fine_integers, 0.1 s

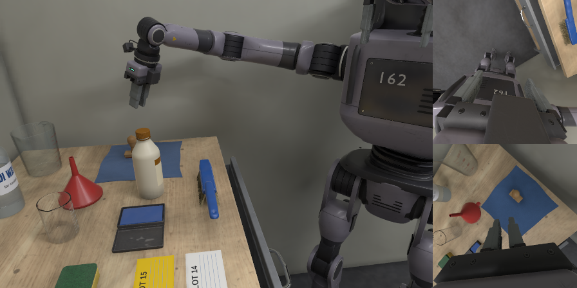R 456 -647 1118, 15 -30 -94, -98 -14 -11, 18. L 276 -40 1307, 0 0 -100, 0 -100 0, 94. Camera 992 83 1395, -70 -57 -44, -62 78 -3
45607,-64693,111790,22268,-19675,4808,1834,27645,-4032,130679,31408,13,-30,9400

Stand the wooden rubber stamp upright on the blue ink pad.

43157,-67975,109800,23688,-16245,5595,1834,27656,-4015,130646,31412,16,-18,9400
